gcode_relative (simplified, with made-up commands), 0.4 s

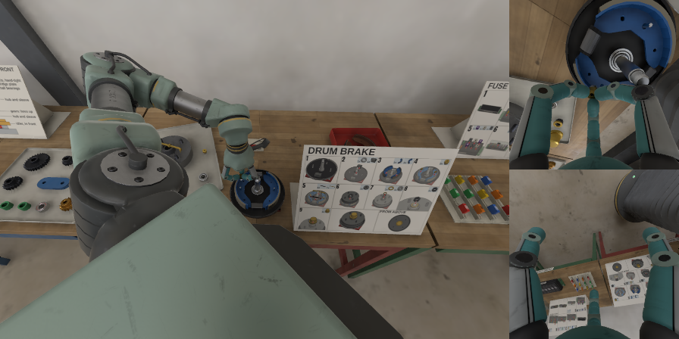R 362 -403 461, 0 0 -100, 0 100 0, 142, tips 0 -82 147, 71 41 147, -71 41 147. L 295 370 114, 2 -2 -100, 27 -96 2, 11, tips 0 10 132, 13 -8 134, -12 -8 133. Base. Head 48 54. Camera 72 58 681, 39 43 -81, 74 -67 0

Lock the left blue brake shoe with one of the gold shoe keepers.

T1 G91 G1 X0.0 Y-2.5 Z-0.8
T2 G91 G1 X-0.2 Y-1.8 Z0.7 A-0.1 B-0.2 C-0.1 S0.0
M100 (base) -0.4 -0.6 0.0
